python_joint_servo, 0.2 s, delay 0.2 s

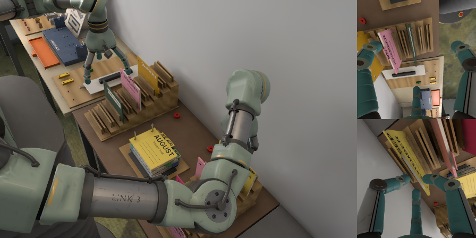R joints 62 31 -50 81 106 -131 -35, 591 -241 215, 8 0 -100, -49 87 -4, 28, tips 0 -22 146, 19 11 146, -19 11 146. L joints 65 47 -62 120 131 -135 137, 427 228 255, 0 0 -100, -94 -33 0, 138, tips 0 77 147, 67 -38 146, -67 -38 147. Torso joints 481. Base. Camera 137 -542 870, 43 53 -73, 81 -58 5
right.servo_j([1.076, 0.539, -0.879, 1.422, 1.843, -2.282, -0.615])
right.gripper.move(0.028)
right.move_thumb(0.000, -0.022, 0.146)
right.move_index(0.019, 0.011, 0.146)
right.move_middle(-0.019, 0.011, 0.146)
left.servo_j([1.142, 0.814, -1.075, 2.091, 2.281, -2.364, 2.399])
left.gripper.move(0.138)
left.move_thumb(0.000, 0.077, 0.147)
left.move_index(0.067, -0.038, 0.146)
left.move_middle(-0.067, -0.038, 0.147)
torso.move(0.481)
base.move(0.000, 0.000, 0.000)

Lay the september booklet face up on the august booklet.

right.servo_j([1.033, 0.528, -0.864, 1.409, 1.776, -2.238, -0.663])
right.gripper.move(0.029)
left.move_index(0.067, -0.038, 0.147)
left.move_middle(-0.066, -0.039, 0.147)
